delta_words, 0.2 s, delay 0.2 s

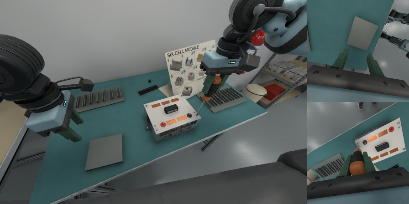R 199 229 274, 1 100 -2, -99 1 -12, 29. L -232 286 153, 0 100 -1, 35 -1 -94, 52. Base. Head -9 47. Camera 478, 0 73 68, 100 0 0

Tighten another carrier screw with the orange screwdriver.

R left 2 down 5 away 2 tipaway 1 cw 52 tipright 1 close 29 L away 1 B500500500
